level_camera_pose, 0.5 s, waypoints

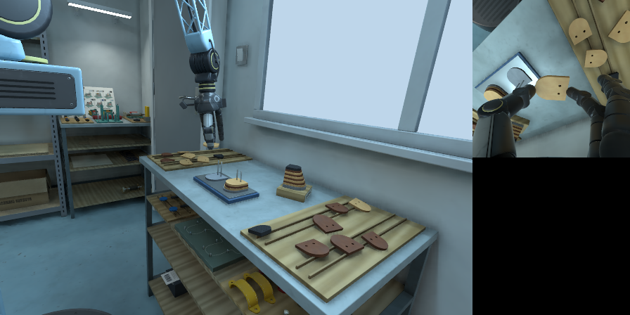R -80 181 910, 13 99 -1, 1 1 100, 58, tips 0 -42 176, 30 94 176, 0 40 178, -30 96 176. Base. Camera 307, 2 25 97, 100 -7 0
R480545477513599499501501600058t500500500i500500500m500500500r500500500 B500500500

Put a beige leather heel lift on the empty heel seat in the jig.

R483545464514599491553500585044t500507499m500489498
